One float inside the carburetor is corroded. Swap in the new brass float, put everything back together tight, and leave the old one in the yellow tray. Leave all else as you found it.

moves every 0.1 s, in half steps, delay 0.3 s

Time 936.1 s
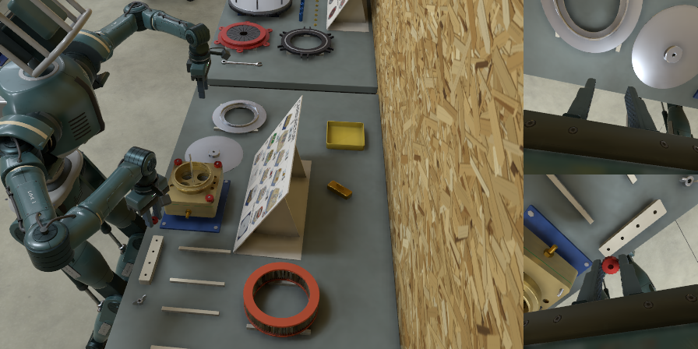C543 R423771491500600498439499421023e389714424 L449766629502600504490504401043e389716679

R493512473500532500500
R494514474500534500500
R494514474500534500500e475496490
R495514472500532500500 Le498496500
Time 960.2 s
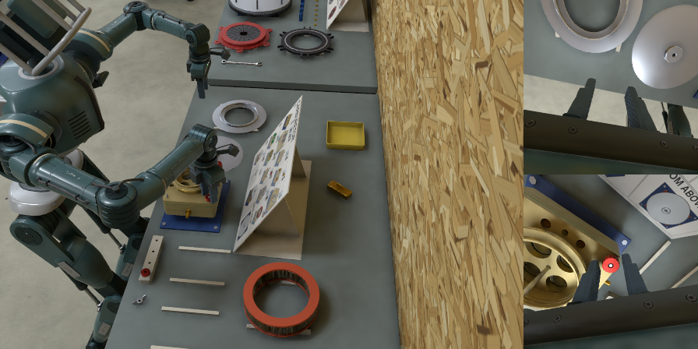C543 R459775516502600500563499422031e419714453 L449766629502600504490504401043e389715679

R500500500500568500500
R500502500500586500500
R500500500500598500500
R498500500502602500500
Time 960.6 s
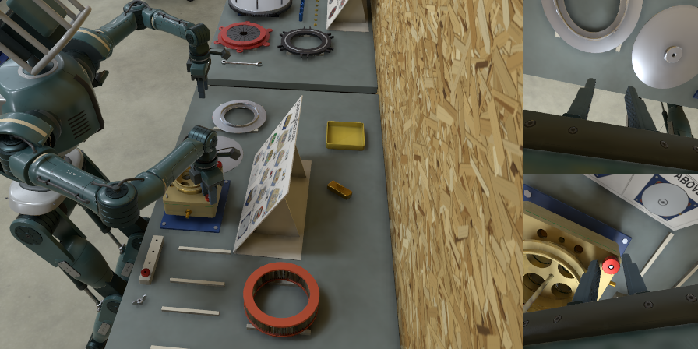C543 R459775516502600499545498411031e419714453 L449766629502600504490504401043e389714679

R500500500502602500500
R500498500500602500500e502496500
R500498500500602500500 Le500504500
R500498500500602500500
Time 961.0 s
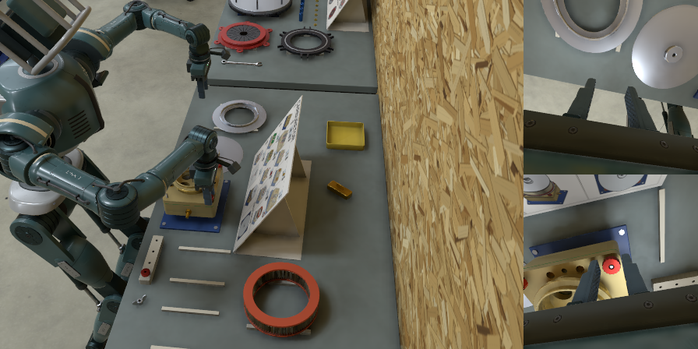C543 R459776517501600499476499403031e419715453 L449766629502600504490504401043e389715679

R500500500500604500500
R500504500500604500500
R502500500500602500500
R500500500500602500500
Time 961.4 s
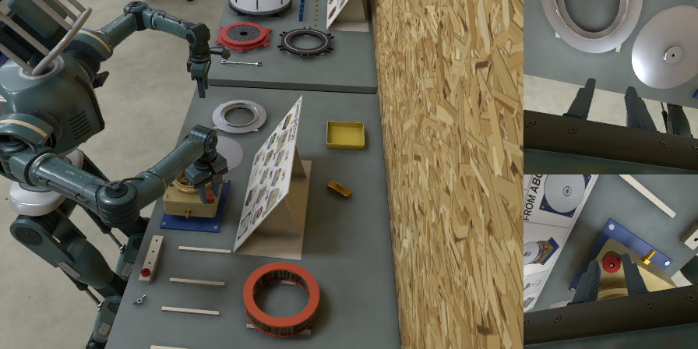C543 R459775517500600498415499448031e419714453 L449765629502600504490504401043e389715679

R500500500500602500500
R500500500500602500500
R500500500500602500500
R498500500500602500500
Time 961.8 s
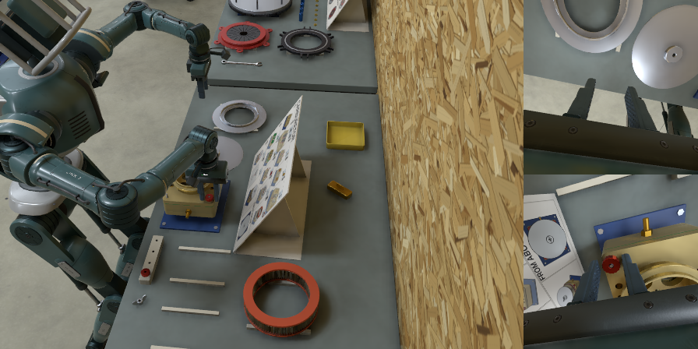C543 R460775517499600499403499525031e419715454 L449766629502600504490504401043e389715679

R498500500500602500500
R500500500500602500500
R502500500500602500500
R500500500500602500500
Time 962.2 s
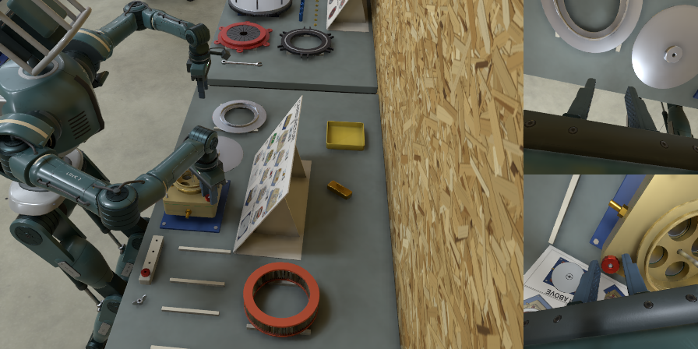C543 R460776517498600500448499586031e419716453 L449766629502600504490504401043e389715679

R500500500500602500500
R500500500500602500500
R500500500500604500500
R500500500500604500500e502496502
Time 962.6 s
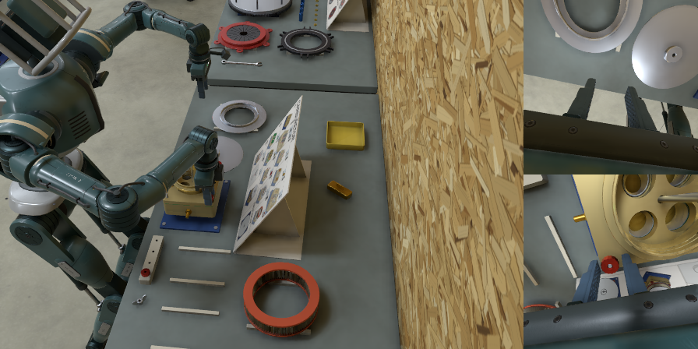C543 R461776516499600502524499597031e419717453 L449766629502600504490504401043e389715679

R500500500500600500500
R500498500500590500500
R500500500500578500500
R500500500500556500500
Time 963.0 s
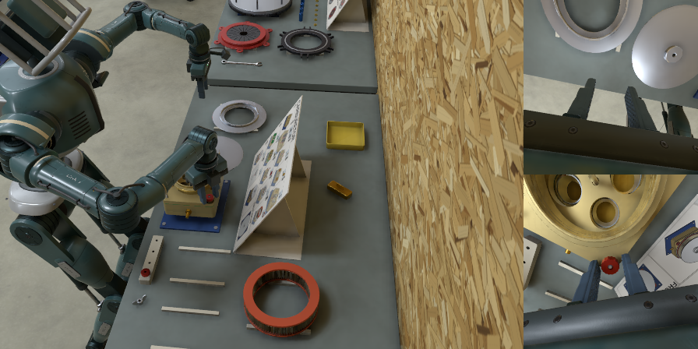C543 R460776516500600502586499551031e419718453 L449766629502600504490504401043e389715679

R500500500500534502500
R500500500500516502500
hold
hold
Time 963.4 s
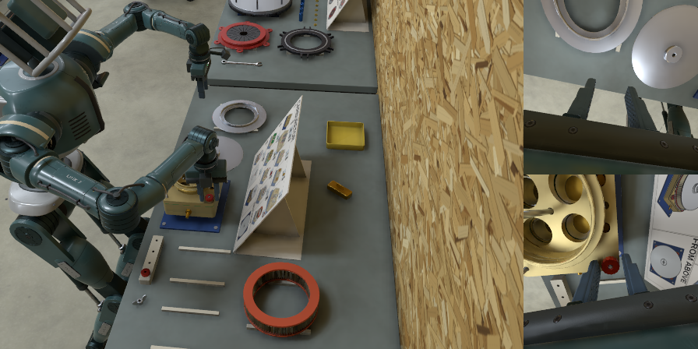C543 R460775515502600501600498495031e419718453 L449766629502600504490504401043e389716679

R500500500500500500468
hold
hold
hold
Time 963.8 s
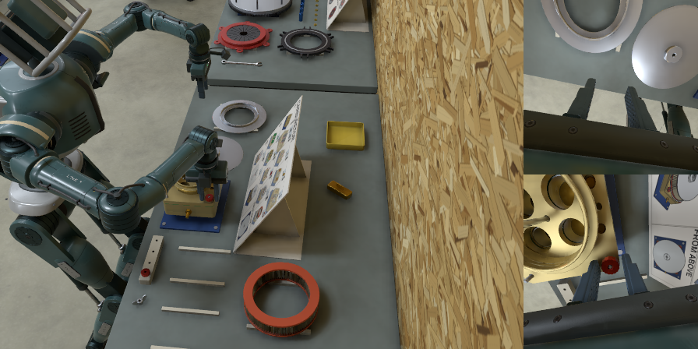C543 R460775515501600501599499488031e419718453 L449766629502600504490504401043e389716679

hold
R500494500
R500490500500498498500
R500490500500488498500
R502490500500474498500
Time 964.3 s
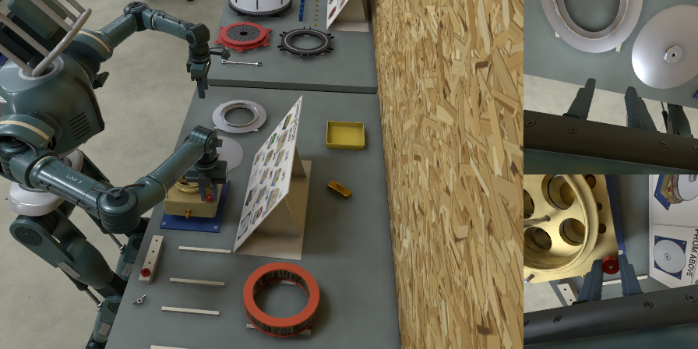C543 R459775515501600501599499488023e419718453 L449766629502600504490504401043e389716679

R502490500500454500500
R502490500500432500500
R502490500500414498500
R502490500500402498500
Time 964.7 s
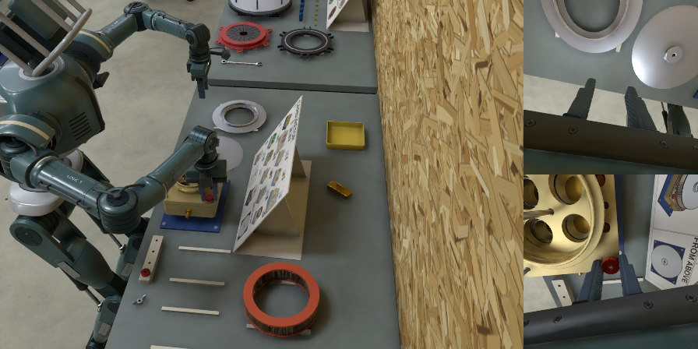C543 R460775515501600501600499503023e419718453 L449766629502600504490504401043e389716679

R502490500500398498500
R502490500500398498500
R502490502500398498500
R502490502500396500500
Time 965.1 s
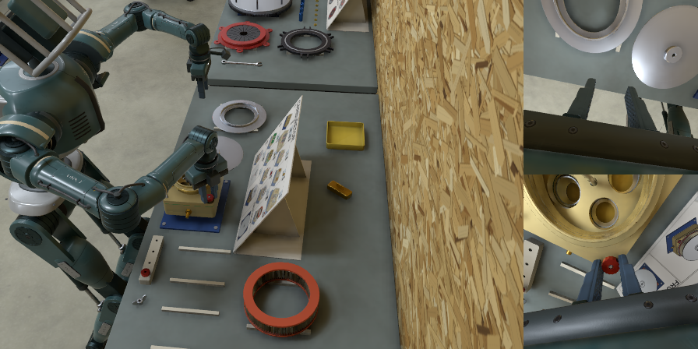C543 R460775516499600502576499565023e419718453 L449766629502600504490504401043e389716679

R502490502502396500500
R502490502502396498500
R502490502502398498500
R502490502502398498500
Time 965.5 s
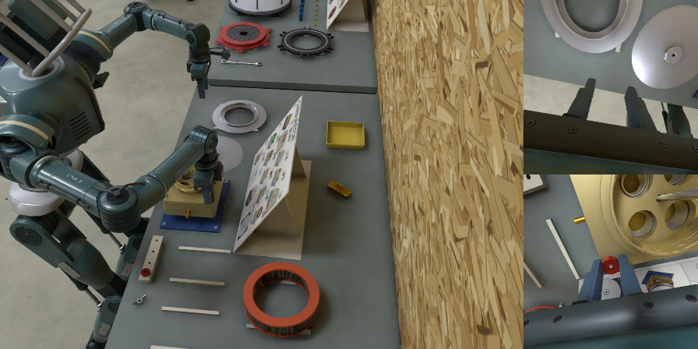C543 R460775516498600501508499600023e419717454 L449766629502600504490504401043e389716679

R502490502502398498500e502486500
R502490502502398500500 Le498496500
R502490502500398500500e500492500
R502490502502398498500
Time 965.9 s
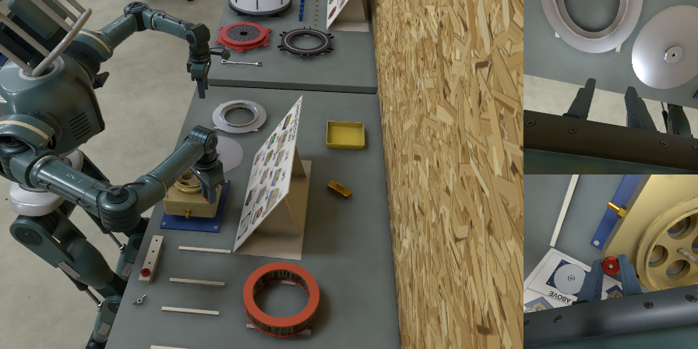C543 R460775517498600500435499576023e419717453 L449766629502600504490504401043e389716679

R500490504502396498500
R500490504500398500500
R500490502500398500500
R500492502502398500500
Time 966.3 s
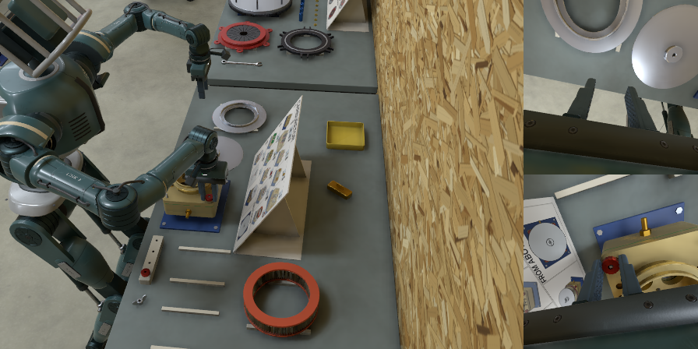C543 R460775517498600499400499509023e419716453 L449766629502600504490504401043e389716679

R500492502502396500500
R500492502502398500500
R500492502500398500500
R500492502500398500500
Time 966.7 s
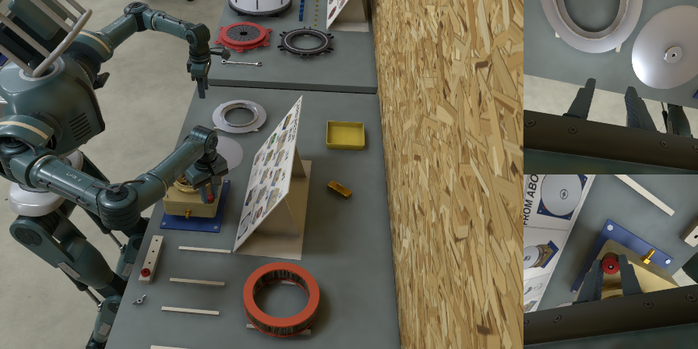C543 R459775517500600498424498435023e419715453 L449766629502600504490504401043e389716679

R500492502500396500500
R500492502500398500500e500488500
R500492502502408500500
R500492502502422500500
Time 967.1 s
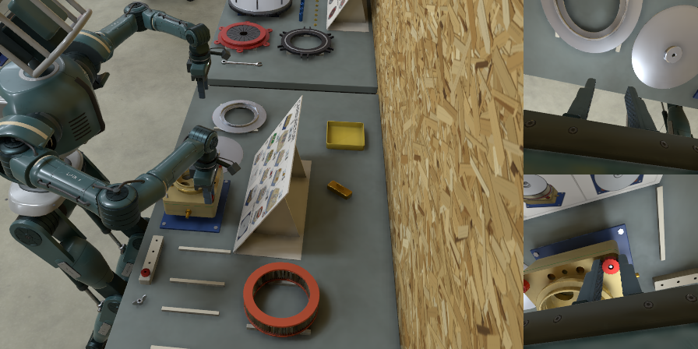C543 R459775516501600498491499400023e419715453 L449766629502600504490504401043e389716679

R500492502500444500500
R500492502500466500500
R500492500500484500500
hold
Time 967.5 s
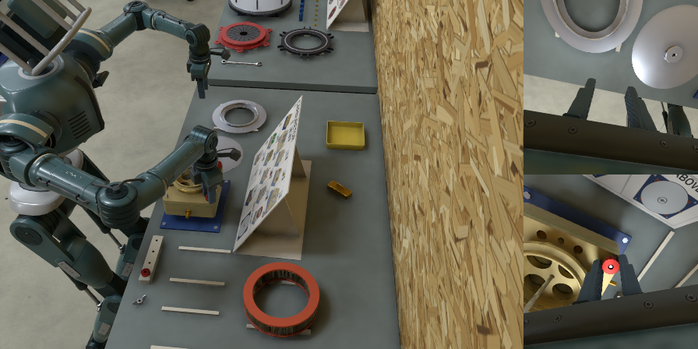C543 R459775516501600500553499415023e419714453 L449766629502600504490504401043e389715679

hold
R500492502500500500515
R500492502500500500509
R498498498500502500500
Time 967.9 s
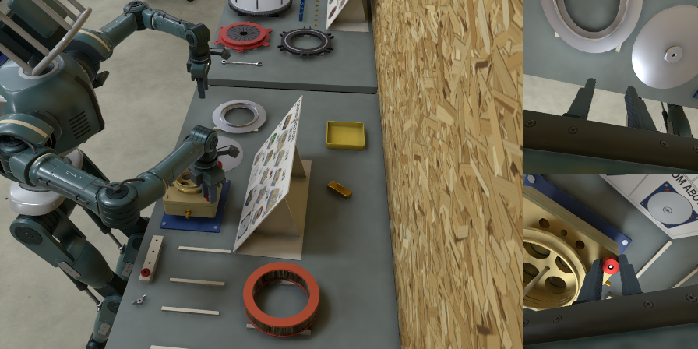C543 R459775516501600500563499422023e419714453 L449766629502600504490504401043e389715679

R498504498
hold
R498506500
R498508500
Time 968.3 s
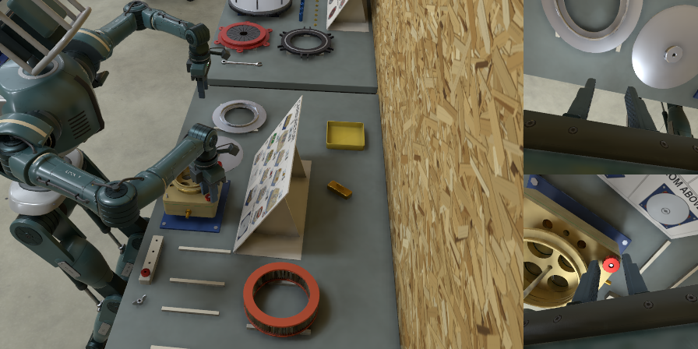C543 R459774516502600500562499422032e419714453 L449766629502600504490504401043e389715679

R500506500500510500500
R500502500500524500500
R500500500500548500500
R500500500500568500500
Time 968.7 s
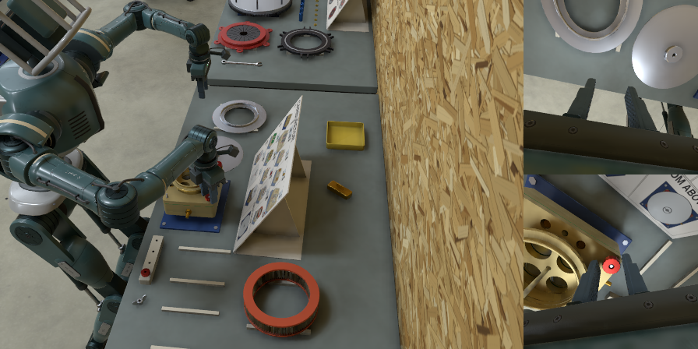C543 R459775516502600500561499421032e419714453 L449766629502600504490504401043e389715679

R500500500500586500500
R500500500500598500500
R500500500500602500500
R500500500500602500500
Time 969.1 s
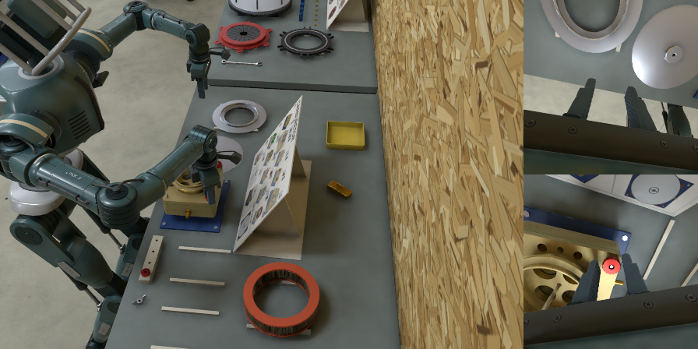C543 R459775516502600499524499403032e419715453 L449766629502600504490504401043e389715679

R500500500500602500500e500496498
R500500498500602500500 Le500502500
R500498500502602500500
R500500500502602500500
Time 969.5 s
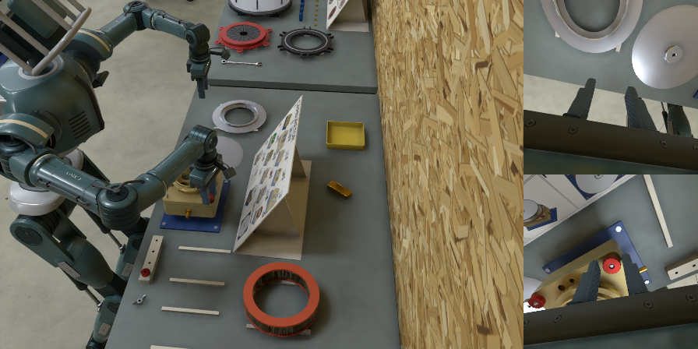C543 R459775517501600498448499414032e419716454 L449766629502600504490504401043e389715679

R500502500500602500500
R500500500500602500500
R500500500500602500500
R500500500500602500500
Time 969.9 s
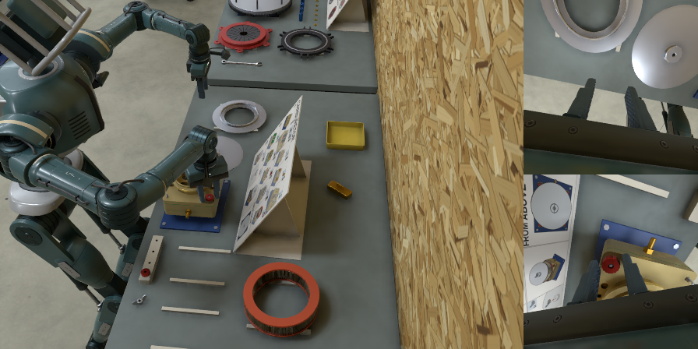C543 R459775517499600499403499476032e419715453 L449766629502600504490504401043e389715679

R500500500500602500500
R500500500500602500500
R500500500500602500500
R500500500500602500500
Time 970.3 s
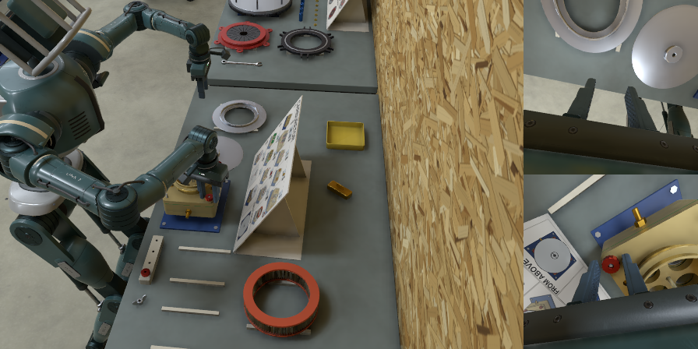C543 R460775517498600500420499560032e419716453 L449766629502600504490504401043e389715679

R500500500500602500500
R500500500500602500500
R500500500500602500500
R500498500500602500500
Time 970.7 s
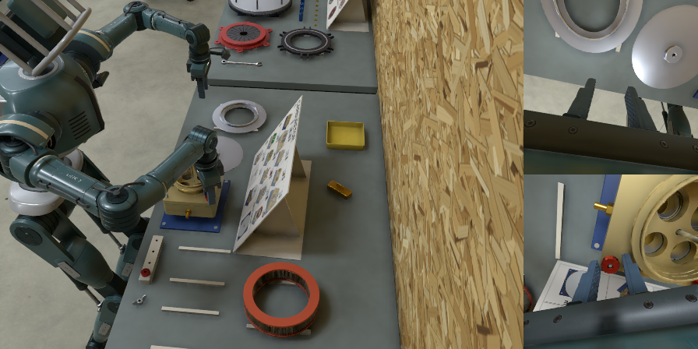C543 R461775517499600501476499597032e419717453 L449766629502600504490504401043e389715679

R500498500500602500500e502496500
R500500500500602500500 Le498500500
R500500500500604500500e500502502
R500500500500600500500
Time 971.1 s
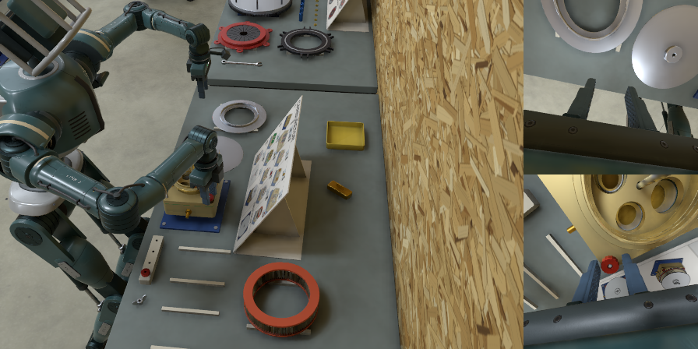C543 R460775516500600502551499586032e419718453 L449766629502600504490504401043e389715679

R498504500500590502500
R500498500500578500500
R500500500500556500500
R500500500500534500500
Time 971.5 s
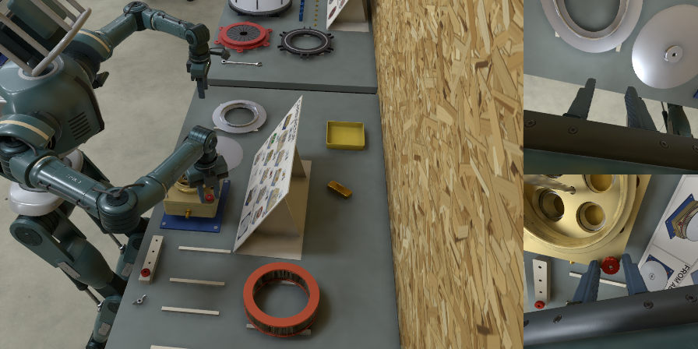C543 R460775515501600501596499526032e419718453 L449766629502600504490504401043e389715679

R500500500500516500500
R500500500
hold
R500500500500500500468
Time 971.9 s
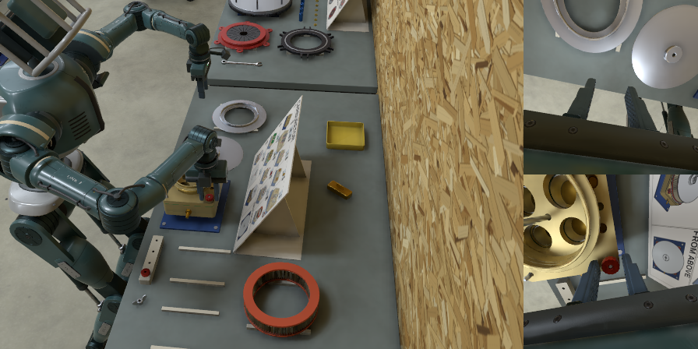C543 R460775516501600501599499489032e419719453 L449766629502600504490504401043e389715679

hold
hold
hold
hold
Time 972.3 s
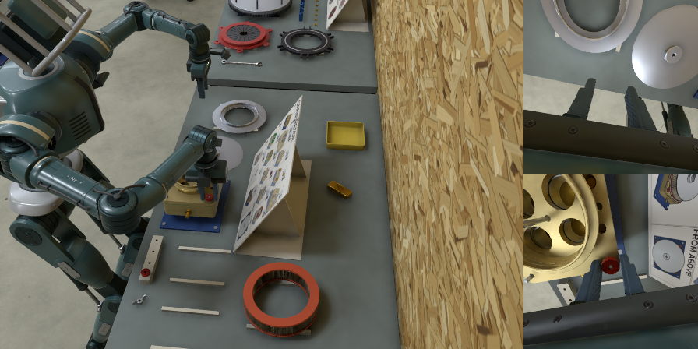C543 R459775516501600501599499488024e419719453 L449766629502600504490504401043e389715679

R500496500
R500492500500498500500
R500490500500488500500
R500490500500476500500
R502490500500454500500
R502490500500432500500
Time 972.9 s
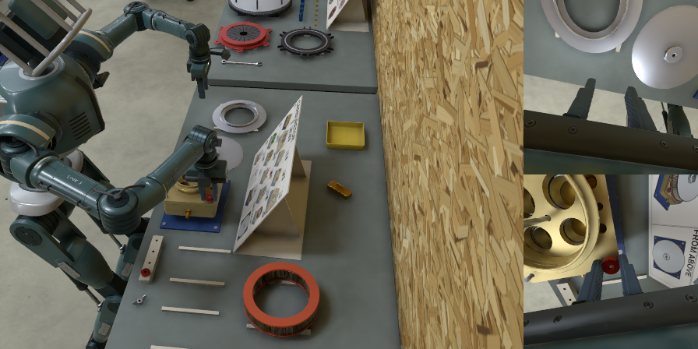C543 R459775516501600501600499490023e419719453 L449766629502600504490504401043e389715679

R502490500500414500500
R502490500500402500500
R502490500500398500500
R502490500500398498500
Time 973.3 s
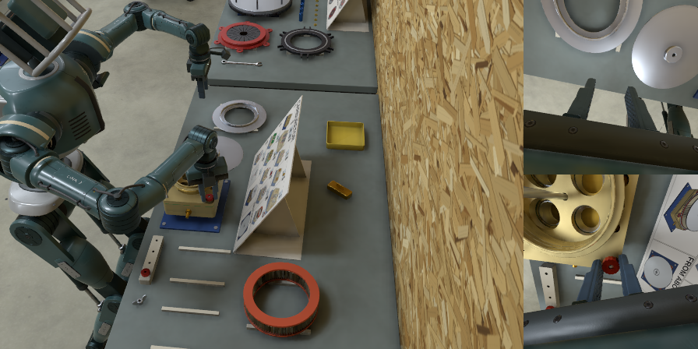C543 R460775516500600502595499531023e419719453 L449766629502600504490504401043e389715679

R502490500500398498500
R502490500500396500500
R502490500500398500500
R502490502502398498500
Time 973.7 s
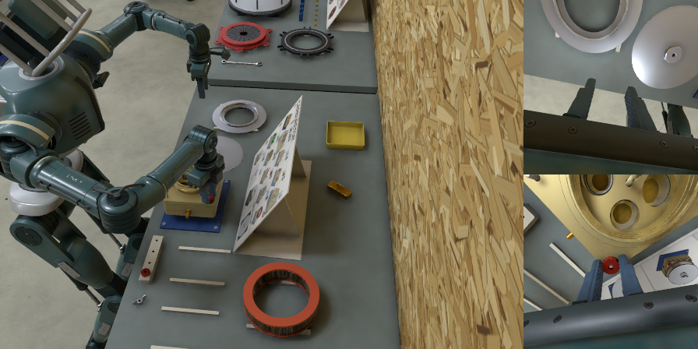C543 R460775516499600501546499589023e419718453 L449766629502600504490504401043e389715679

R502490502502398498500
R502490502502398498500e502486500
R502490502500396500500 Le498498500
R502492502500396500500e500492500
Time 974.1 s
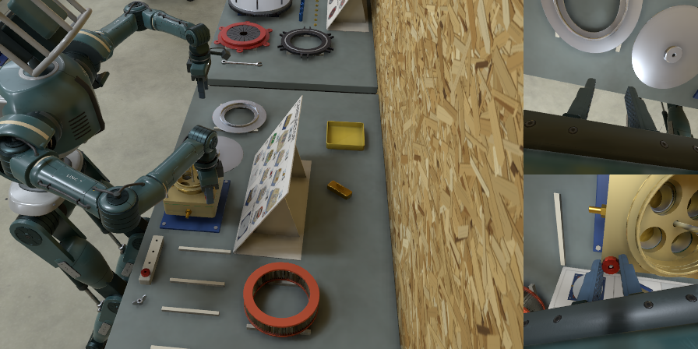C543 R460775516498600500470499595023e419718453 L449766629502600504490504401043e389715679

R502494502502398500500
R500502502502398500500
R500502502500398500500
R500502502500398500500
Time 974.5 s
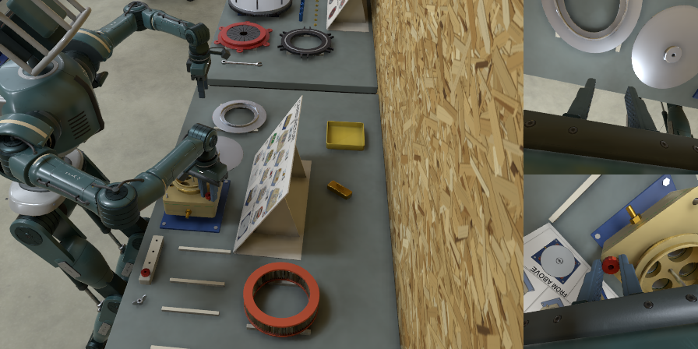C543 R460774517499600499411499546023e419715453 L449766629502600504490504401043e389715679

R500502502500398500500
R500502502500398500500
R500504502500396500500
R500504502500398502500
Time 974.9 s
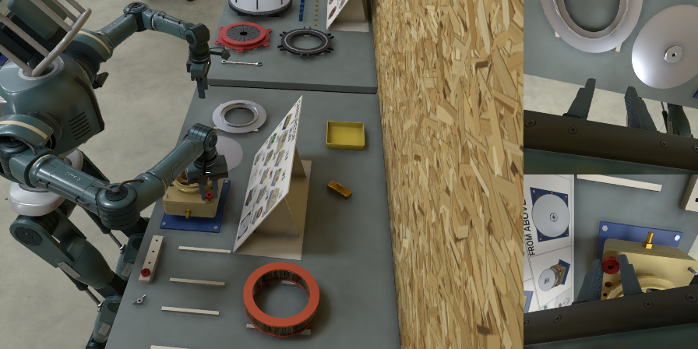C543 R459774517499600498405499470023e419715453 L449766629502600504490504401043e389716679

R500502502500398502500
R500502500500396500500
R498502500502398500500
R498504500500400500500
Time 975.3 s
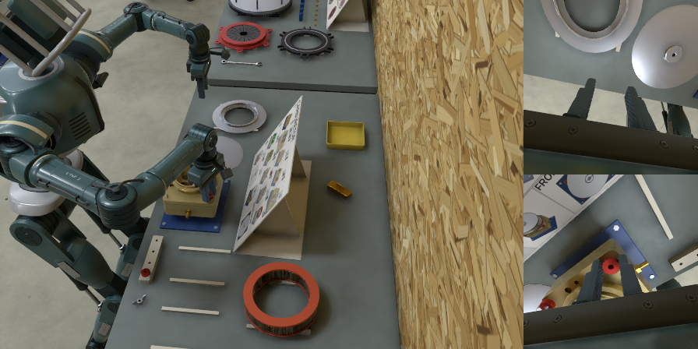C543 R459774517501600498454498411023e419715453 L449766629502600504490504401043e389716679

R500504500500410500500
R500502500500422500500
R498500500498444500500
R498500500498466500500
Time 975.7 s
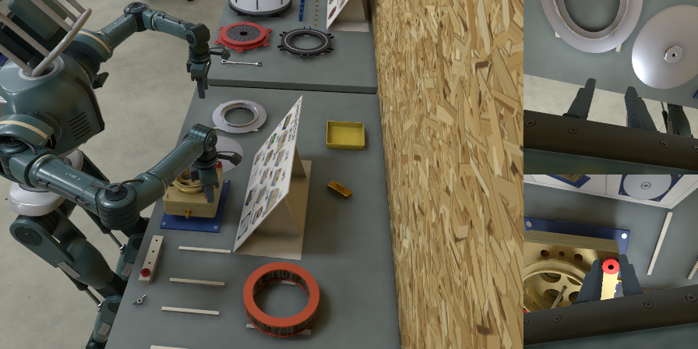C543 R459774516502600500536499407023e419715453 L449766629502600504490504401043e389716679

R500500500500484500500
hold
hold
hold
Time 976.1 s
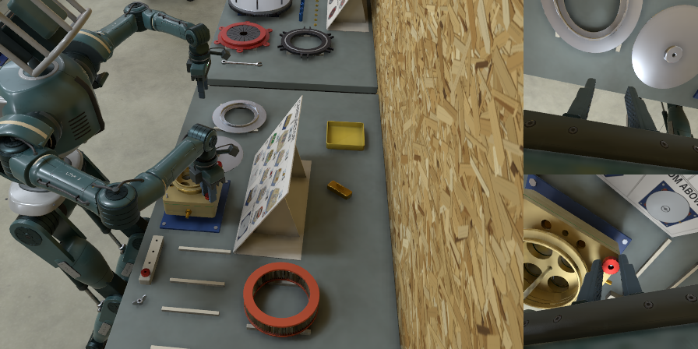C543 R459774516502600500562499421023e419715453 L449766629502600504490504401043e389716679

R500498500
R500496500
R500494500
R500490500
R500488500
R500486500
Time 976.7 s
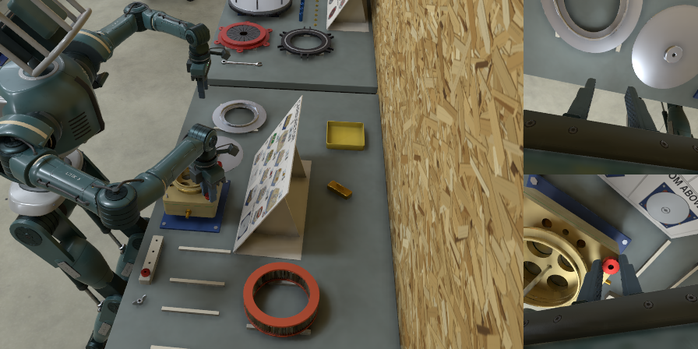C543 R459774516502600500562499422023e419715453 L449766629502600504490504401043e389716679

R498488498500504500500
R495490494500508502500
R493492491500516502500e495488490
R491494487500522500500 Le498492500
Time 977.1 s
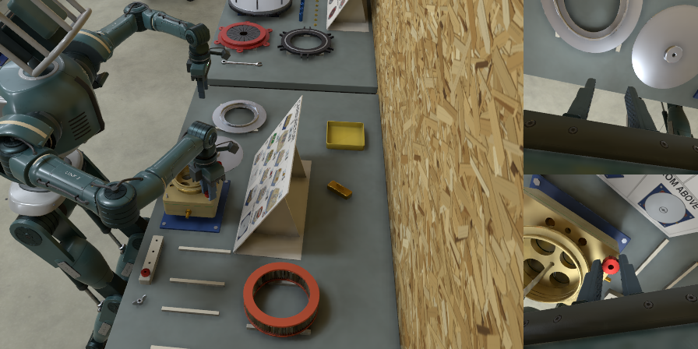C543 R459771516502600500562499422023e419714453 L449766629502600504490504401043e389716679

R486496483500528500500e488496481
R484500479500532500500
R486500479500534500500
R488496479500534500500
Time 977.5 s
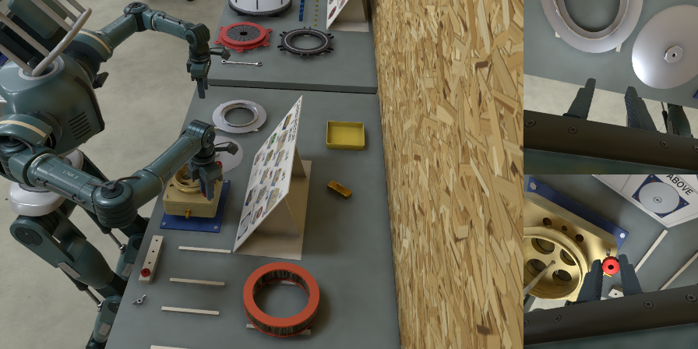C543 R457769514502600500553499415023e418711451 L449766629502600504490504401043e389716679

R484498479500534500500
R484498479500534500500
R486498479500534500500
R484500479500534502500
